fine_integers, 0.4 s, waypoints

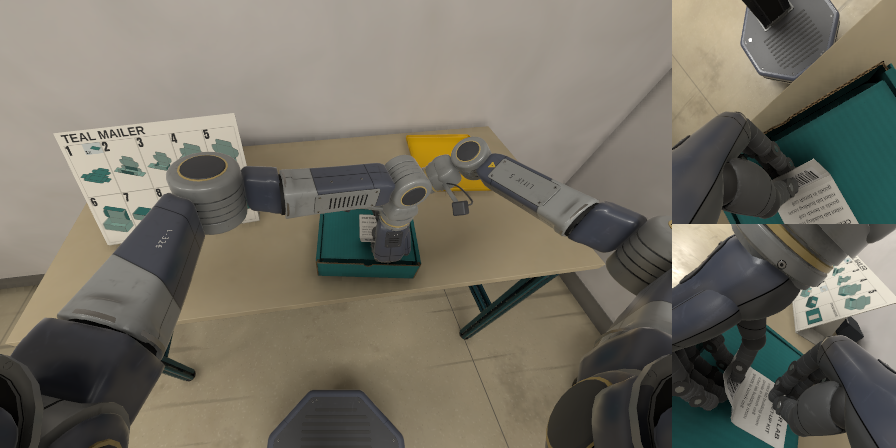R 535 -116 969, 5 21 -98, 3 98 21, 0, tips 15 48 122, 22 52 126, 5 49 124, -12 51 122, -27 53 109. L 478 -99 946, 62 4 -79, 78 5 62, 0, tips 15 -40 124, 21 -49 125, 5 -51 124, -13 -47 121, -28 -49 109. Base. Head 0 52. Camera 110 -2 1490, 61 0 -79, 0 -100 0
53453,-11606,96912,490,30814,3294,0,1477,4780,12187,2183,5233,12552,466,4864,12431,-1246,5113,12202,-2713,5278,10923,47776,-9901,94565,17866,18980,6561,0,1470,-4029,12365,2106,-4874,12514,504,-5091,12445,-1251,-4707,12136,-2758,-4856,10947,0,0,0,1,9074

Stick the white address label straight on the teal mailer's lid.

53344,-11054,96189,488,30813,3291,0,2005,7511,10566,1903,3301,11611,497,4071,11969,-1247,5155,12202,-2716,5305,10921,47779,-9806,94595,17877,18995,6570,0,2128,-7049,10856,1818,-2554,11268,499,-4128,11882,-1251,-4708,12139,-2761,-4851,10947,-11,1,1,11,9073
